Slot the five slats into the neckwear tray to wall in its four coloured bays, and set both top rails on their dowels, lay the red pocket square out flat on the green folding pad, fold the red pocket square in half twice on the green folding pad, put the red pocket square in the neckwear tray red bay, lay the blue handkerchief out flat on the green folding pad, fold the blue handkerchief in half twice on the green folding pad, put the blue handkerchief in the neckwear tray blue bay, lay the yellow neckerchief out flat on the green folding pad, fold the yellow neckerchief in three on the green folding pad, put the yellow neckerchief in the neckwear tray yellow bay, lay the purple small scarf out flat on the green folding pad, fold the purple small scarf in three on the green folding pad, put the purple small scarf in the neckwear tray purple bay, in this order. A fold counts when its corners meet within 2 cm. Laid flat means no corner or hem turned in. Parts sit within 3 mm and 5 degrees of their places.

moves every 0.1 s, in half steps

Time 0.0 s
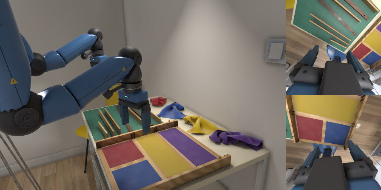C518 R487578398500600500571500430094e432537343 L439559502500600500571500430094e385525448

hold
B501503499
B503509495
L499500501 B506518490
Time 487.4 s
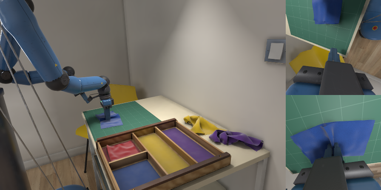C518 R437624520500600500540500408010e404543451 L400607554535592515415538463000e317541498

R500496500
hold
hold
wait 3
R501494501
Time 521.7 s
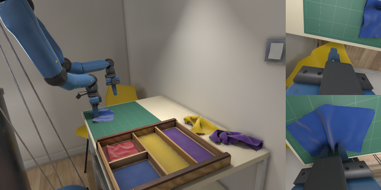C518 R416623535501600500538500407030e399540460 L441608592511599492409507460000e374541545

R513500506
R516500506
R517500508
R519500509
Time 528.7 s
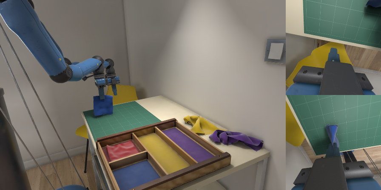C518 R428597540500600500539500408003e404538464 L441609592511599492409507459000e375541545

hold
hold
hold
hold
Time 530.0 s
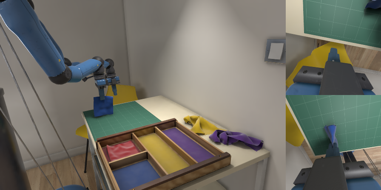C518 R428598538500600501540501408003e403539461 L441609592511599492409507459000e375541545

R513512477506498503500
R514512475509500502500
R513514474509500502500
R512514475506500503500
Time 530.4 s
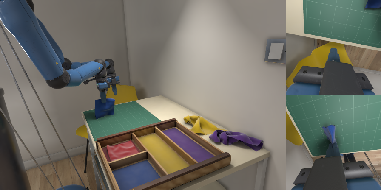C518 R432601532497600507540508409003e403542454 L441609592511599492409507460000e375541545

R513514474506500503500
R511514473507500504500
R512514475509500502500
R513516477506500503500
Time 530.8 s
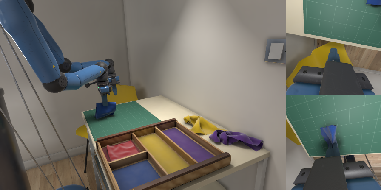C518 R434603527495599512540513409003e403545447 L441609592511599492409507459000e375541545

R512516478506500503500
R509518478506500503500
R509522478506500503500
R509522478506500503500
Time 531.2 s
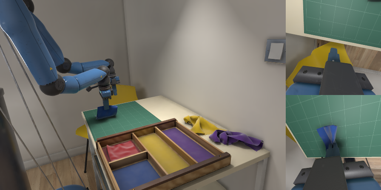C518 R436608522493598516540518410003e402546442 L441608592511599492409507459000e375541545

R509522478506500503500
R509522478506500503500
R510522477506500503500
R509522478504500501500
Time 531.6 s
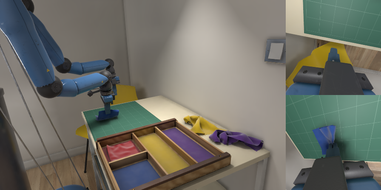C518 R439613517491597521539523411003e401547438 L441608592511599492409507459000e375541545

R509522478504500501500
R509520478504500501500
R509520478504502501500
R509520478504500501500
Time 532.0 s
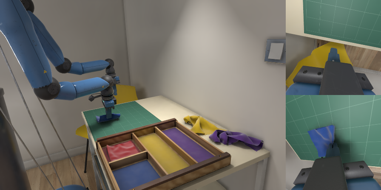C518 R441618512490597524539526412003e400548435 L441608592511599492409507459000e375541545

R509518481504500501500
R506516484
R505512488
R504508490501500501500
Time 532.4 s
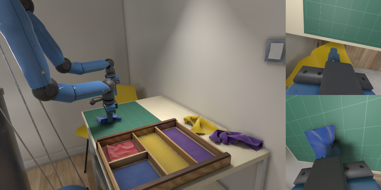C518 R442622509489596526538528412003e399548433 L441608592511599492409507459000e374541545

hold
R500502497
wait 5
R500500500500500500514
R500498500500500500513
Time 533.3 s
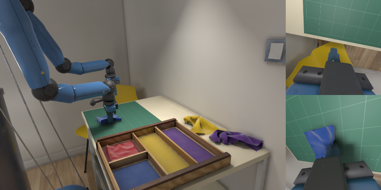C518 R443622508489596527538529412003e399548432 L441608592511599492409507459000e375541545

hold
R499498499
hold
R500498500
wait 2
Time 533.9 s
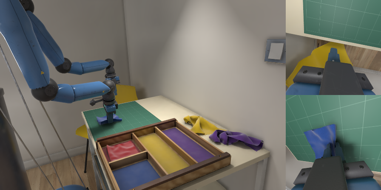C518 R443622508489596527538529412016e399548432 L441608592511599492409507459000e375541545

hold
R501496499
R501490499
R501484496
R503480494
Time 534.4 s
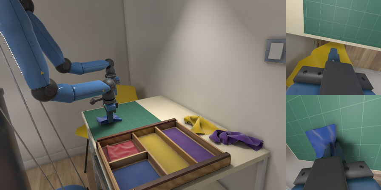C518 R443620507489596527538529412016e399548432 L441609592511599492409507459000e375541545

R503480494
R503480494
R503478494
R501480493
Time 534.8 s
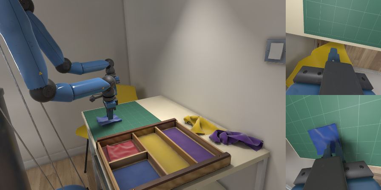C518 R444615506489596527538529412016e398548430 L441608592511599492409507459000e375541545

R501486496
R500490497
R501494499
hold
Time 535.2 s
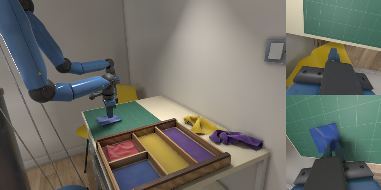C518 R444613505489596527538529412016e398548430 L441608592511599492409507459000e375541545

hold
hold
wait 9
L495500485499500499500
L490498466496500499500
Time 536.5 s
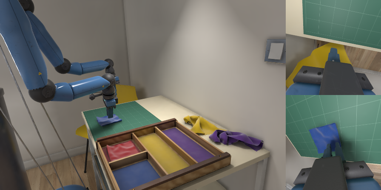C518 R444613505489596527538529412016e398548430 L441608591512599491409507459000e374541544

L483498447496500499500
L483498433496500499500
L481498423493500499500
L479496419491502498500
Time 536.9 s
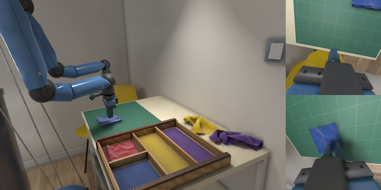C518 R444613505489596527538529412016e398548430 L436608575513598487409506459000e366545535

L478496418493502499500
L478496418492500500500
L479498419490500499500
L482502419491500498500
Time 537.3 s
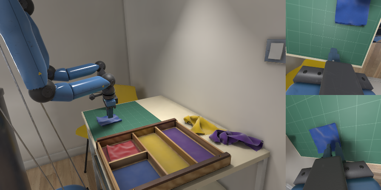C518 R444613505489596527538529412016e398548430 L432607559513597482409505459000e357548527

L482506419493500499500
L482510419493500502500
L482514419492502500500
L482516419493502499500
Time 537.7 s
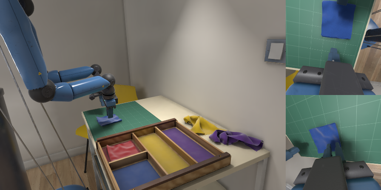C518 R444613505489596527538529412016e398548430 L427610538513596476408503460000e348549521

L482516419494500500500
L484516423494500500500
L484516434494500500500
L488518451494500500500
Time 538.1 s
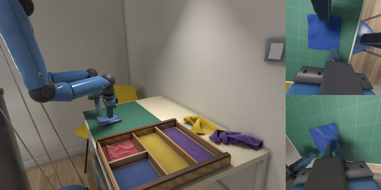C518 R444613505489596527538529412016e398548430 L424614523513595473409501460000e340549518

L494520471
L498520487
L500518494
L501518496
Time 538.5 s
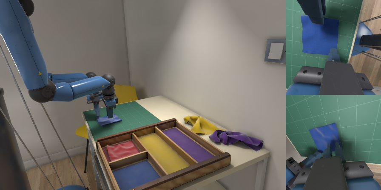C518 R444613505489596527538529412016e398548430 L423618520513595472408500460000e339549518

L500518497
L500514497
L501510499
L500506500
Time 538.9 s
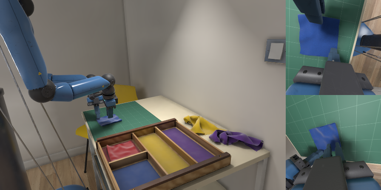C518 R444613505489596527538529412016e398548430 L423621519513595472408500460000e340549518

L500504500
hold
hold
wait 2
L500502500
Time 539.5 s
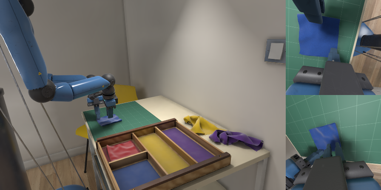C518 R444613505489596527538529412016e398548430 L423622519513595472408500460000e340549518

hold
L500502500
L500502500
L500502500
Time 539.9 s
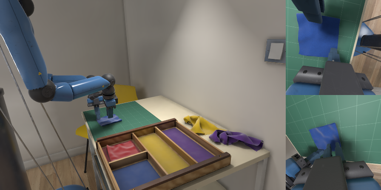C518 R444613505489596527538529412016e398548430 L423622519513595472408500460000e340549518

L500502500
L500502500
L500502500
hold
hold
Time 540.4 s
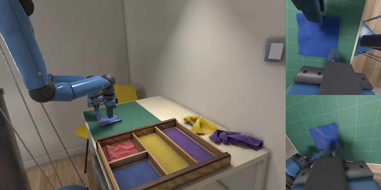C518 R444613505489596527538529412016e398548430 L424623519513595472408500460000e340549518

hold
L500494500
L500488500
L500482500
L501478499
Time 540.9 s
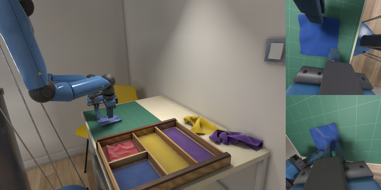C518 R444613505489596527538529412016e398548430 L424620519513595472408501460000e340549518

L507478498499500499500
L515482498
L524488497496500499500
L532492497
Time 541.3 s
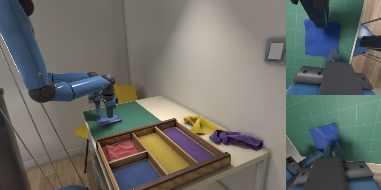C518 R444613505489596527538529412016e398548430 L427617519514594470409501460000e342549519

L535494497496500499500
L537494498494502497500
L532496497
L528498499496500499500
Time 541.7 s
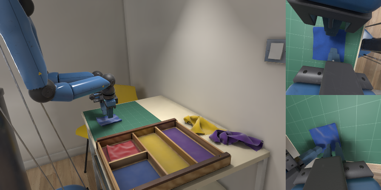C518 R444613505489596527538529412016e398548430 L434616518515593467408500460000e349549520

L523498499
L514498499
hold
hold
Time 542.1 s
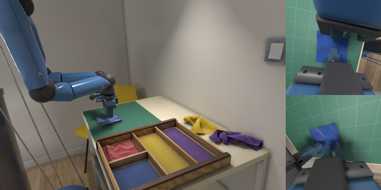C518 R444613505489596527538529412016e398548430 L438615518515593466408500460000e352549521

L500500500
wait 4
R503504497500498500500 L500502500499500499500
R503510494501496501508 L500506500
R505516491504494501500 L500508500
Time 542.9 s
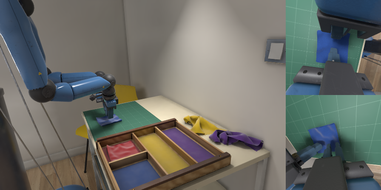C518 R444614505488595527539530413016e398548430 L438616518515592465408500460000e352549521

R506518487506494503500 L500508500499500499500
R506520487506494503500 L499510501
R505520491504496501500 L499512501497498500500
R503520497501498501500 L499512501
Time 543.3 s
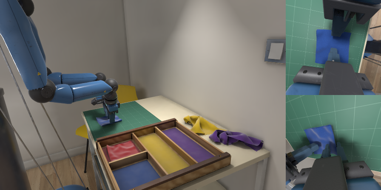C518 R445618502485594530542534416024e398548429 L438618518516592464408500460000e352549521

R501516501 L499512501499500499500
R499514501 L500512500
R499512501 L500510500499500499500
R500508500 L500506500
